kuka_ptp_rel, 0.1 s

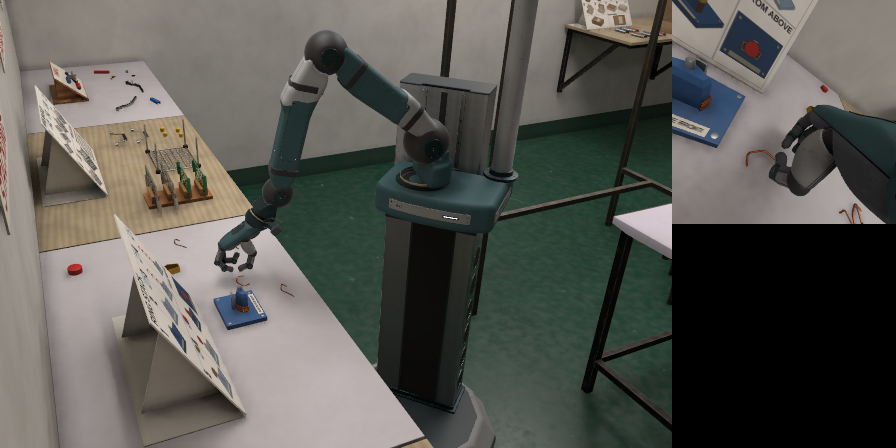R joints 53 42 124 -23 6, 369 -377 20, 5 4 -100, 54 -84 -1, 3, tips 18 34 106, 18 60 108, 7 44 74. Torso joints 705. Base. Camera 1541 435 916, -80 -37 -47, -42 91 2

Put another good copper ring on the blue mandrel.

PTP_REL {A1 0.03, A2 0.69, A3 -0.11, A4 -0.82, A5 0.47}
GRIP(2.8)
